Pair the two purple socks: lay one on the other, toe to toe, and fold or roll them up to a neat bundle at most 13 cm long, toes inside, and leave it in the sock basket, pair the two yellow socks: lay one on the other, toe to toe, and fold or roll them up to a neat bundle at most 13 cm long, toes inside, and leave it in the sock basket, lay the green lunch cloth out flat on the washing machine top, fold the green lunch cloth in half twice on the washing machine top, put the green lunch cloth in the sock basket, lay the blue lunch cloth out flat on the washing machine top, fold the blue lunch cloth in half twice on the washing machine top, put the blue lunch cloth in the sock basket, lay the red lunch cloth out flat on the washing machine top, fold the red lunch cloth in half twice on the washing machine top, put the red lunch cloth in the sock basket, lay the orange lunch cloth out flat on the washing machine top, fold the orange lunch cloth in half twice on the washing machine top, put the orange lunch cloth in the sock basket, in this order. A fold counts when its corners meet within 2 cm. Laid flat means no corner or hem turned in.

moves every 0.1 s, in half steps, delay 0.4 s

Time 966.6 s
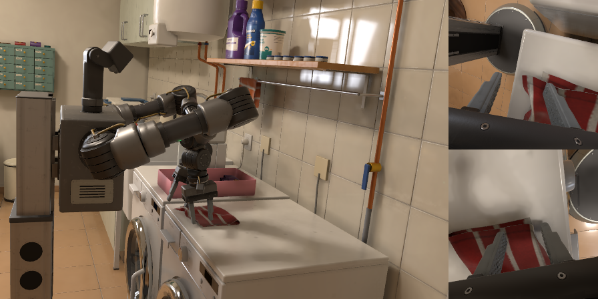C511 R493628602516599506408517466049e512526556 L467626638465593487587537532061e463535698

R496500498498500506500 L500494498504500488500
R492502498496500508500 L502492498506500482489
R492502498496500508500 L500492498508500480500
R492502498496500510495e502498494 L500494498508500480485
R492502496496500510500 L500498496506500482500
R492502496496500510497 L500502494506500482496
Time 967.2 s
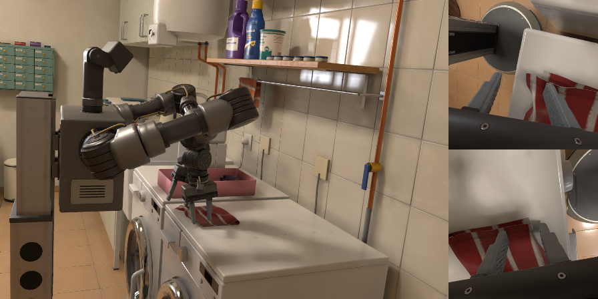C511 R492628602513599505407514466044e512527555 L467625638472595490590530533061e463533698

R492502498496500510500 L498506494508500480500e504484478
R494502498498500508500 L498508494508500480496
R494502498498500506500 L496512494508500482500
R496504498498500504500 L496512494506500484496
L496512496504500486500
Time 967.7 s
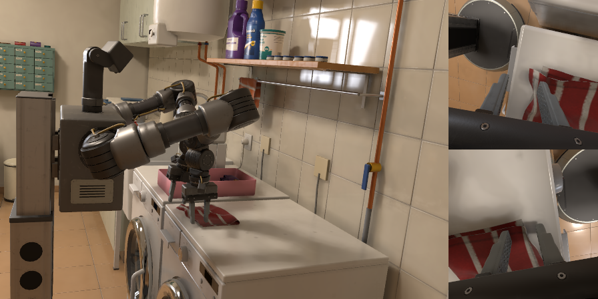C511 R490629601504600501406504465036e513528554 L467625637489599496593512534042e463529694

R498504500500500502497 L498510498502500490500
L498512498
R500504500 L500512498
L500512500
R500504500 L500512500
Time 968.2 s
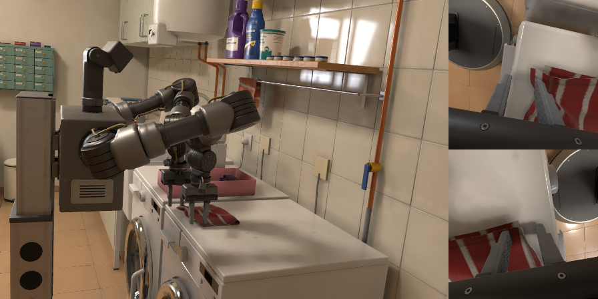C511 R489629601501600500406501465036e513529554 L467627636502600501594498535034e465528689

L500510500
L500508500
hold
hold
hold
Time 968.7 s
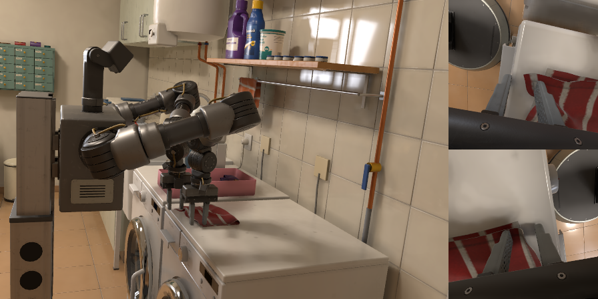C511 R489630601501600500406501465033e513529554 L467630636502600501594497535034e466530688

R500500500500500500496 L502500502502500500495
R502500500500500500491 L504500502502500498490
R504500502 L504502502
R504500502500500498486 L504502502500500498495
R504500502 L506500504
R504500502500500500481 L506500504500500498494
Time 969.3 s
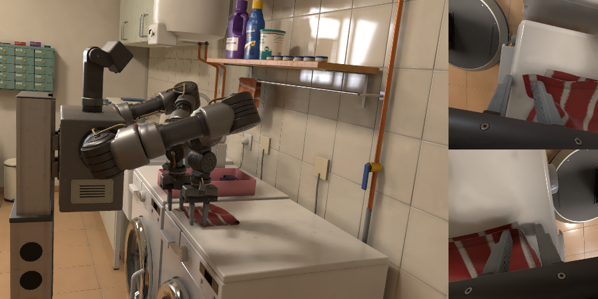C511 R489630601501600500406501465033e513530554 L467631636503600501594496535024e466531688

R506500502 L506502502
R506500502500500500490 L506502502502500498496
R506500502500500498500 L506500502502500498500
R506500502500500498497 L506502502502500498497
R506498502502500498500 L506502502500500498500
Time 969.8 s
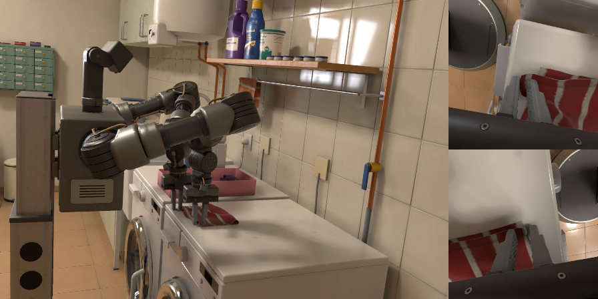C511 R490630601501600500406501465014e514530554 L468631637505600502594495534013e466531688

R506498502502500498495 L506502502
R506500502502500496500 L506502502
R506500502502500494500 L506502502
R504500502
hold
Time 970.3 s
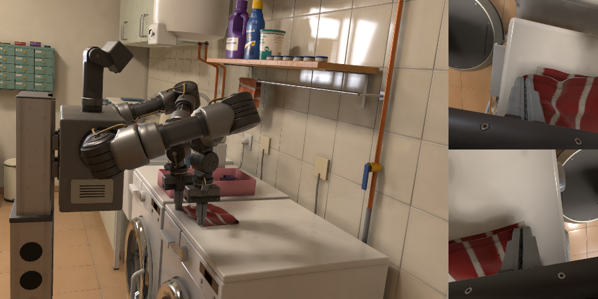C511 R492630602502600501406503465002e514530554 L470631637506600502594493534001e466531688

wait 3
R502496502 L502498500
R504492502 L502492502
R506488502 L504486504500500502500
R506484502498500502500 L506482504498500504500e488482508
R508482502 L508478504498500504500
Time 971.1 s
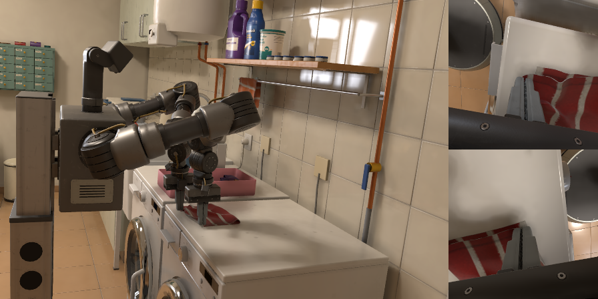C511 R493630602505600502406505465002e513529554 L471631637506600502594493534001e466531688

R508482504500500502500 L508478504
R506486504 L506482504500500502500
R504490502 L504488502500500502500
hold
hold
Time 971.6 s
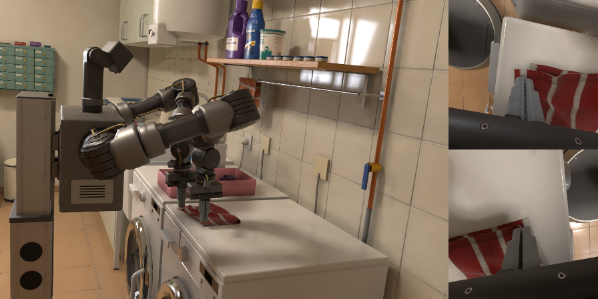C511 R494627603504600501406504465002e513527552 L472627638504600502594495534001e464527690

R500500500 L500500500
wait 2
L498500500500500500514
L496502500500500500530
L492504500500500498500
L492506502500500498537
L492508502
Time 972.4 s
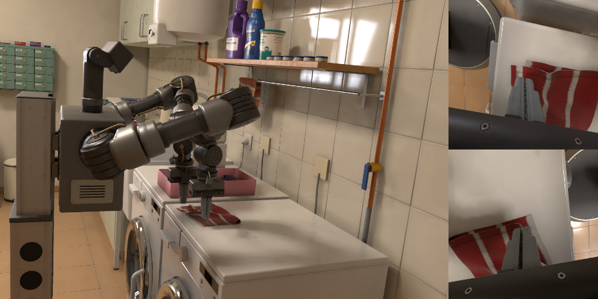C511 R495625603504600502406504465002e512526552 L473625639503600502594496534001e463526691

L494508500
L496512500
L498514500
L500516500500500498500
L500516500
